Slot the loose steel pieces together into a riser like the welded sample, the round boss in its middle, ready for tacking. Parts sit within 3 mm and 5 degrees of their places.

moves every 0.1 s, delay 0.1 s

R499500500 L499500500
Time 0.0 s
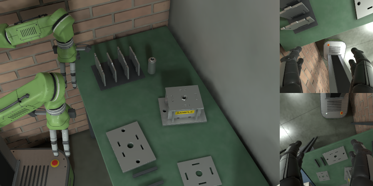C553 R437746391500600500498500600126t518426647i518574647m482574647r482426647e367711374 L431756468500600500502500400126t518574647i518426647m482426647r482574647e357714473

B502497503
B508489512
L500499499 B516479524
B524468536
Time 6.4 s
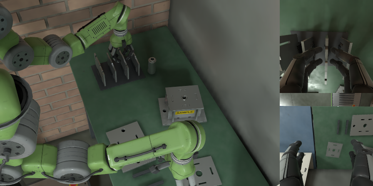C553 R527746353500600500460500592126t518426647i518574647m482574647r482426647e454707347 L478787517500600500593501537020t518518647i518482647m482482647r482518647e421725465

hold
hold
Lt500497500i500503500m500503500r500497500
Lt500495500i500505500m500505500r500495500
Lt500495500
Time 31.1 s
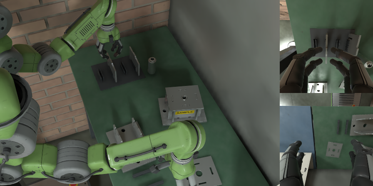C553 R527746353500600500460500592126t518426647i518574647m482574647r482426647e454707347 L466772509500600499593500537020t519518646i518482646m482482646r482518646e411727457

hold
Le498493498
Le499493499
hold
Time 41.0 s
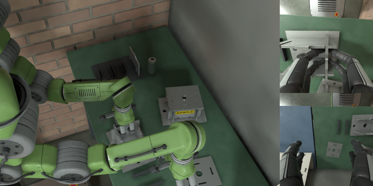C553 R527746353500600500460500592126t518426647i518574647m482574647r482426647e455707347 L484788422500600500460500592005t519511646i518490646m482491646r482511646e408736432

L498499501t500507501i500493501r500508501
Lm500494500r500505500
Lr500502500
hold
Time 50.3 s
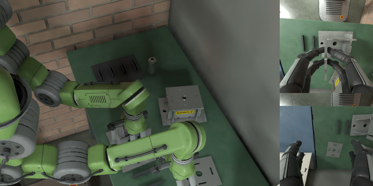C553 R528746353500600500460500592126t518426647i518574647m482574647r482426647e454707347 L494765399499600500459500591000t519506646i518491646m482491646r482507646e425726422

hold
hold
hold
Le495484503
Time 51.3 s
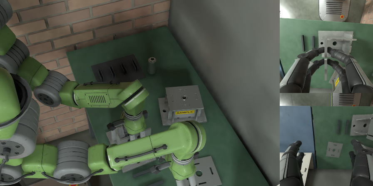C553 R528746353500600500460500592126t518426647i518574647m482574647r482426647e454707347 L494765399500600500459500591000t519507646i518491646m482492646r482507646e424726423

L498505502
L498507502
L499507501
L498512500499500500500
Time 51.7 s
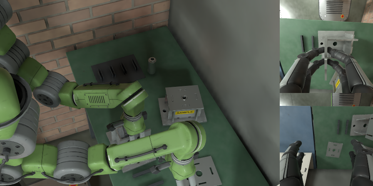C553 R528746353500600500460500592126t518426647i518574647m482574647r482426647e454707347 L494767399500600499460501592000t519507646i518491646m482492646r482507646e424728423

L499516500
L499518501
L500517501500500499500
L499512501
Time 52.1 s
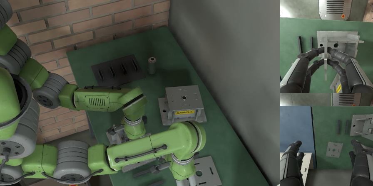C553 R528746353500600500460500592126t518426647i518574647m482574647r482426647e454707347 L494775399500600499460501592000t519507646i518491646m482492646r482507646e423730424

L498506501
L497501500
L496499500
L496499499
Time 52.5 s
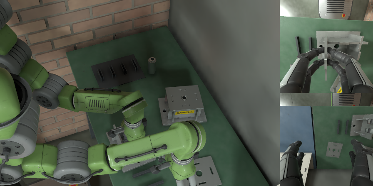C553 R528746353500600500460500592126t518426647i518574647m482574647r482426647e454707347 L494778399501600499460502592000t519507646i518491646m482492646r482507646e422732424

hold
L498502500
L500505501
L500510501t500475485i500534477m500530482r500472484
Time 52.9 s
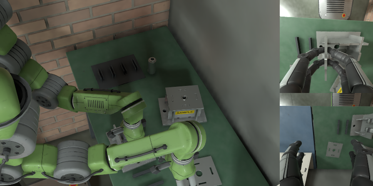C553 R528746353500600500460500592126t518426647i518574647m482574647r482426647e454707347 L493779399501600499460501592000t519507646i518491646m482492646r482507646e421732424

L500512501
L499514501
L499513501
L499509501
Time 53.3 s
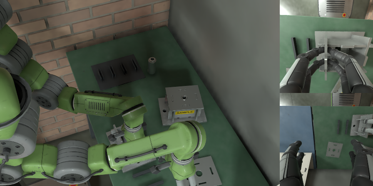C553 R528746353500600500460500592126t518426647i518574647m482574647r482426647e454707347 L494785399500600499460501592000t519506646i518491646m482492646r482507646e421733424

L499505500
hold
hold
L499499501
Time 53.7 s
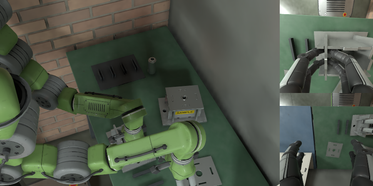C553 R527746353500600500460500592126t518426647i518574647m482574647r482426647e454707347 L494788399501600499460502592000t519507646i518491646m482492646r482507646e420733424

hold
L499500501t500481489i500527484m500523487r500478488
Lt500493497i500510496m500508497r500492497
Lt500501500i500499500m500499500r500501500
Lt500501500i500499500m500499500r500501500
Lt500502500i500499500m500499500r500502500
Lt500502500i500499500m500498500r500502500
Lt500506500i500495500m500495500r500505500
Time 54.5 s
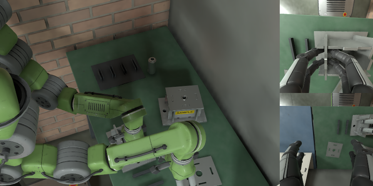C553 R527746353500600500460500592126t518426647i518574647m482574647r482426647e454707347 L494788399501600499460502592004t519509647i518489647m482489647r482510647e420733424

Lt500512500i500488500m500488500r500511500
Lt500516500i500484500m500484500r500516500
Li500488500m500488500
hold
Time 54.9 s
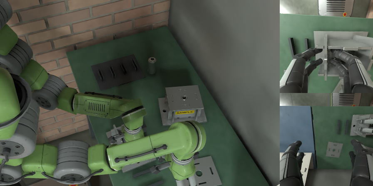C553 R528746353500600500460500592126t518426647i518574647m482574647r482426647e454707347 L494788399501600499460502592024t519520647i518479647m482480647r482519647e420733424

Li500498500
hold
hold
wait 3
L499495500
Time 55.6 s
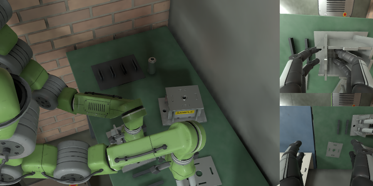C553 R528746353500600500460500592126t518426647i518574647m482574647r482426647e454707347 L494788399501600499460502592038t519527647i518473647m482473647r482527647e420733424

L499488500
L499478500
L499469502
L500466511
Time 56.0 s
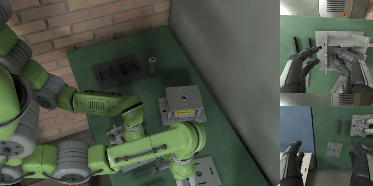C553 R528746353500600500460500592126t518426647i518574647m482574647r482426647e454707347 L494781399501600498460502592038t519527647i518473647m482473647r482527647e421733424

L502469522
L506478536
L508489548
L509496554
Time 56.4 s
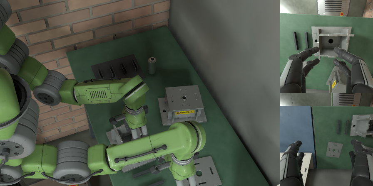C553 R527746353500600500460500592126t518426647i518574647m482574647r482426647e454707347 L496770410501600498460502592038t519527647i518473647m482473647r482527647e422730427

L509500556
L509501557
L509501557
L509500557
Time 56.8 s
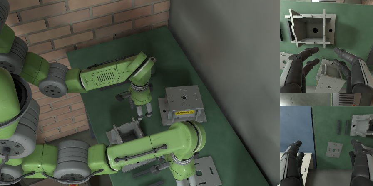C553 R528746353500600500460500592126t518426647i518574647m482574647r482426647e454707347 L500770434501600498460502592038t519527647i518473647m482473647r482527647e424729434

L509500558
L509501558502499500500
L509501557
L509500557
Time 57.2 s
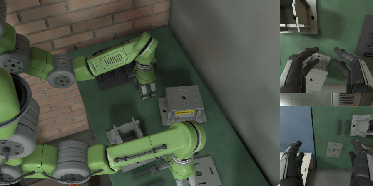C553 R527746353500600500460500592126t518426647i518574647m482574647r482426647e454707347 L504771459500600499459501591038t519527647i518473647m482473647r482527647e429727443

L510500557
L510500557
L509500556
L509500555
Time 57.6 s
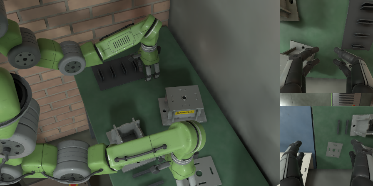C553 R527746353500600500460500592126t518426647i518574647m482574647r482426647e454707347 L508772483500600499459501591038t519527647i518473647m482473647r482527647e436721453

L509501553
L508500546
L506499536
L503499524
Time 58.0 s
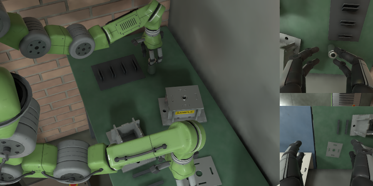C553 R528746353500600500460500592126t518426647i518574647m482574647r482426647e454707347 L511772504500600499459501591038t519527647i518473647m482473647r482527647e443712465

L502499514
L501499506
hold
hold
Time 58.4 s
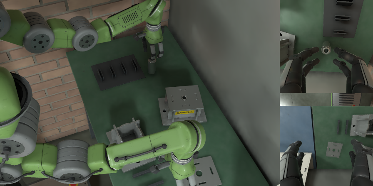C553 R527746353500600500460500592126t518426647i518574647m482574647r482426647e454707347 L512772510500600499459501591038t519527647i518473647m482473647r482527647e446708470

hold
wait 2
L499498498
hold
hold
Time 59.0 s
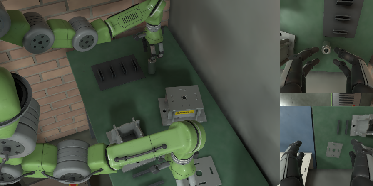C553 R527746353500600500460500592126t518426647i518574647m482574647r482426647e454707347 L512772510500600499459501591038t519527647i518473647m482473647r482527647e446708470

hold
L499503500
L500508501501500501500
L500515501
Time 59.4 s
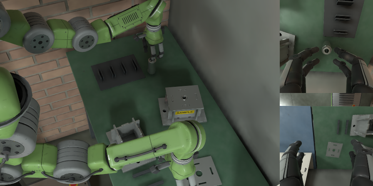C553 R527746353500600500460500592126t518426647i518574647m482574647r482426647e454707347 L513773510500600500459500591038t519527647i518473647m482473647r482527647e446708470

L500521500
L499521500
L499517500
L498513500
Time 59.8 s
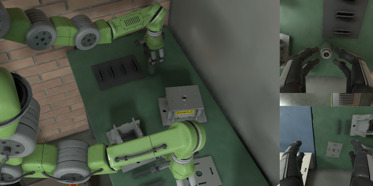C553 R528746353500600500460500592126t518426647i518574647m482574647r482426647e454707347 L513782510499600500459499591038t519527647i518473647m482473647r482527647e448706470

L498509499
hold
L499500499
hold
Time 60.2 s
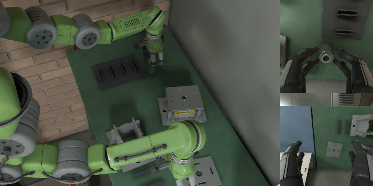C553 R527746353500600500460500592126t518426647i518574647m482574647r482426647e454707347 L513785510499600500459499591038t519527647i518473647m482473647r482527647e448706471

hold
Lt500497500i500503500m500503500r500497500
Lt500495500i500505500m500505500r500495500
Lt500495500i500505500m500505500
Lt500495500i500505500m500505500r500495500
Lt500495500i500505500m500505500r500495500
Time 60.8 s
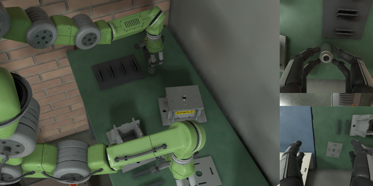C553 R527746353500600500460500592126t518426647i518574647m482574647r482426647e454707347 L513785510500600500459499591029t519522647i518477647m482477647r482523647e448706471

Lt500495500i500505500m500505500r500495500
Lt500495500i500505500m500505500r500495500
Lt500495500i500505500m500505500r500495500
Lt500495500i500505500m500505500r500495500
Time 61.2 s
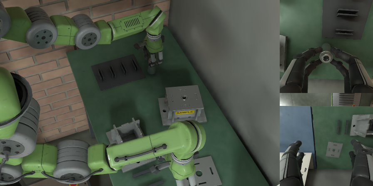C553 R527746353500600500460500592126t518426647i518574647m482574647r482426647e454707347 L513785510500600500459499591018t519516647i518483647m482483647r482517647e448706471

Lt499500500i500501500m500506500r500495500
Lt500495498i500507498m500507498r500494498
Lt500488494i500518492m500517492r500483492
Lt500484493i500522490m500521490r500479490
Lm500520490
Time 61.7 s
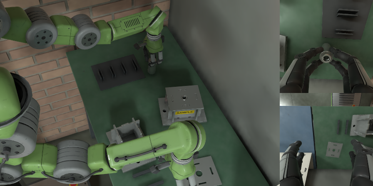C553 R527746353500600500460500592126t518426647i518574647m482574647r482426647e454707347 L513785510499600500459500591012t519513646i518485646m482487646r482514646e448706471

L499497500t499487494r500481491
L498493500
L498487499m500518491
L499475499t499485493i500523489m500521489r500479489
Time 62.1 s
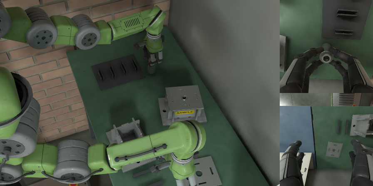C553 R528746353500600500460500592126t518426647i518574647m482574647r482426647e454707347 L513785510499600500459500591011t519512646i518486646m482487646r482514646e448706471

L499466499t499483492i500525487m500524488r500476488
L498454497t499482491i500528485m500526486r500473486
L497450492r500474486
L495454481m500524487r500475487
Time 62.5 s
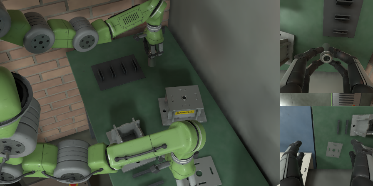C553 R527746353500600500460500592126t518426647i518574647m482574647r482426647e454707347 L513770509500600501459499591010t520512646i518486646m482489645r482512645e446708469

L491463468
L488476454
L487488446
L485496442
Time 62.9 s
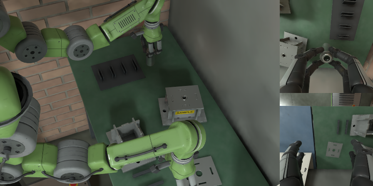C553 R527746353500600500460500592126t518426647i518574647m482574647r482426647e454707347 L509757495500600501459499591010t520512646i518486646m482489645r482512645e442712462

L485497442
L485498442
L486499442
L486499442
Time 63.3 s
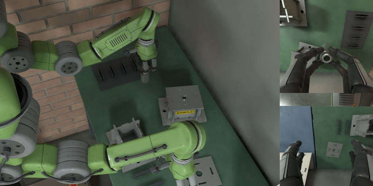C553 R528746353500600500460500592126t518426647i518574647m482574647r482426647e454707347 L504757471500600501459499591010t520512646i518486646m482489645r482512645e434718450

L485499443
L485498443
L485498442
L485498442i501528486m501523488r501475487
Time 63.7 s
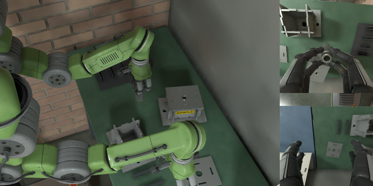C553 R528746353500600500460500592126t518426647i518574647m482574647r482426647e454707347 L498757447500600501459499591010t520512646i518486646m482489645r482512645e427722440

L485499443
L486499447
L487499452t497482491i501527486m501522488r501475487
L489500460499499500500i501527486m501522488r501475487
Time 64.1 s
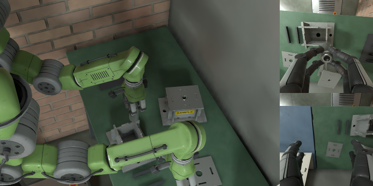C553 R528746353500600500460500592126t518426647i518574647m482574647r482426647e454707347 L493757423500600501459499591010t520512646i518486646m482489645r482512645e422722432

L491501468i501527486m501522488r501475487
L494503480i501527486m501523488r501475487
L496505490i501527486m501523488r501475487
L497503496i502527486m502523488r502475487
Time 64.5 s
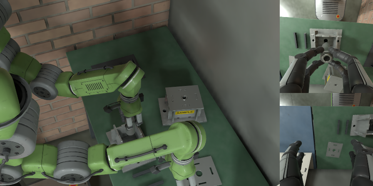C553 R528746353500600500460500592126t518426647i518574647m482574647r482426647e454707347 L490759411500600501458499591010t520512646i518486646m482489645r482512645e420723428

Li502527486m502523488r502475487
Li502527486m502523488r502475487e496479501
Li502527486m502522488r502475487e496479501
Li502527486m502522488r502475487e496479501
L499498501i502527486m502522488r502475487
Li502527486m502522488r502475487
Li502527486m502522488r502475487
Li502527486m502522488r502475487
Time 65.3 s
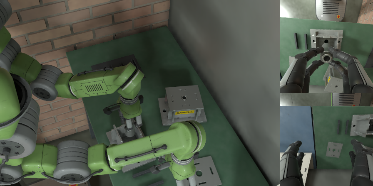C553 R528746353500600500460500592126t518426647i518574647m482574647r482426647e454707347 L490760411500600500459500591010t520512646i518486646m482489645r482512645e420724427

L498498501i502527486m502522488r502475487
Li502527486m502522488r502475487
Li502527486m502522488r502475487
L499498501i502527486m502522488r502475487
Li502527486m502522488r502475487
L499500500500500501500i502527486m502522488r502475487
L500503500501500501500i502527486m502522488r502475487
L500510500501500501500i502527486m502522488r502475487
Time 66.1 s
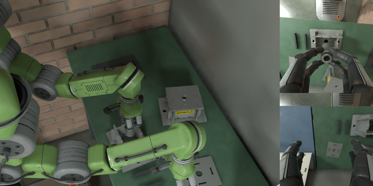C553 R528746353500600500460500592126t518426647i518574647m482574647r482426647e454707347 L490760411499600500458499591010t520512646i518486646m482489645r482512645e420724427

L500518500i502528485m503522488r503475487e499506500
L499525500i503528485m503522488r503476487e495506501
L498530500i503528485m503522488r503475487
L498532500i503527485m503522488r503475487
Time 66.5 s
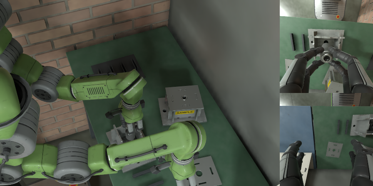C553 R528746353500600500460500592126t518426647i518574647m482574647r482426647e454707347 L491768411498600501459498591010t520512646i518486646m482489645r482512645e420727427

L499529500i503527485m503522488r503475487
L499523501i503528485m503522488r503475487
L498515501i503527486m503522488r503475487
L499509500t497482491i503527486m503522488r503475487
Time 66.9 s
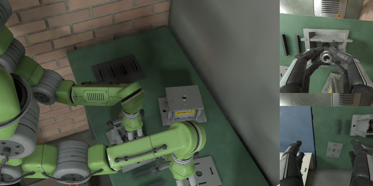C553 R528746353500600500460500592126t518426647i518574647m482574647r482426647e454707347 L491781411497600501458498591010t520512646i518486646m482489645r482512645e418731428

L498506500i503527486m503522488r503475487
L498503501i503527486m503522488r503475487
L498501501i503527486m503522488r503475487
Li503527486m503522488r503475487
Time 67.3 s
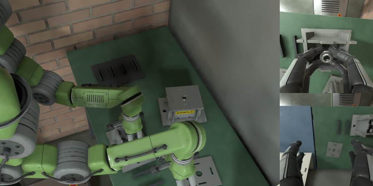C553 R528746353500600500460500592126t518426647i518574647m482574647r482426647e454707347 L491785411498600501458498591010t520512646i518486646m482489645r482512645e417732428

Li503527485m503522488r503476487
Li503527485m503522488r503476487
R500501502t500505500i500495500m500495500r500505500 L499501501t498491496i502515494m502512495r502487495
R502503504t500511500i500489500m500489500r500511500 Lt500501500i500500501m500501500r500499500
R507506509500501500500t500512500i500489500m500489500r500511500 Li500499500m500499500r500501500
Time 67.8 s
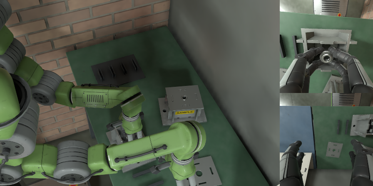C553 R528746353500600500460500592126t518427647i518573647m482573647r482427647e455707347 L491785411498600501458498591010t520512646i518486646m482489645r482512645e417732428

R513510515500503499500e512503505 Lt500501500i500499500m500499500r500502500
R519516521500504499500t500503501i500492502m500492502r500508502e517505507 L499501501t499502500i500499500m500498500r500502500e500499500
R524522526500504499500t500495500i500499500m500499500r500501500 Lt499502500i500498500m500498500r500503500e501499500
R528525530500505499500t500499499i500498499m500498499r500502499 L499498501t499506500i500495500m500493500r500507501
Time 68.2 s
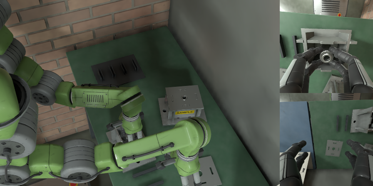C553 R533751358500600500463500593106t518439647i518561647m482561647r482439647e460709349 L491785411498600501458498591016t520515646i518483647m482487646r482514646e417732428

R530527533501505499500t500502499 L499492500t498506500i500494500m500491500r500508501
R530526533501505499500t500506500i500495500m500495500r500505500 L499483501t498506500m500491500
R529526531501506498500t500515501i500480501m500480501r500520501 L498473502t499502500i500499500m500496500r500502500
R525523528501505498500t500501500i500501500m500501500r500499500 L495469511i500501500m500500501
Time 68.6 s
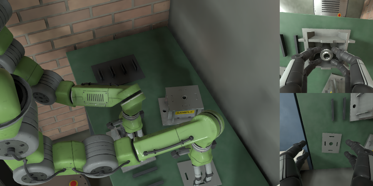C553 R546763372499600500470500595103t518439647i518558647m482558647r482441647e472712355 L491781411498600501459498591028t518521646i518478647m482479646r482521646e417731428

R521518523500504498500 L492472525t500499500i500502500r500499500
R515512518500503498500 L488480540
R509508512501502498500 L486489550m500501500
R504504506 L485496555500500500500
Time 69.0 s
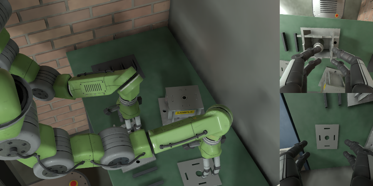C553 R555771382499600499476500597100t518441647i518558647m482558647r482442647e482711360 L488770421499600501459499591027t518521646i518479647m482479647r482521646e415729431

R500501502 L484499557
L484500558
L484500558
L485500558
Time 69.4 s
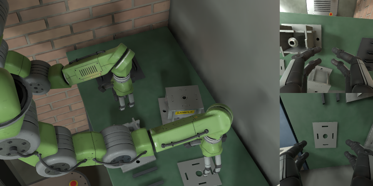C553 R557772383500600500477500597102t518441647i518559647m482559647r482441647e482712361 L482769444499600500459500591026t518521646i518479647m482479647r482521646e408729437

L484500558501500500500
L484500558
R499499500 L484500557
L485500552500500500500
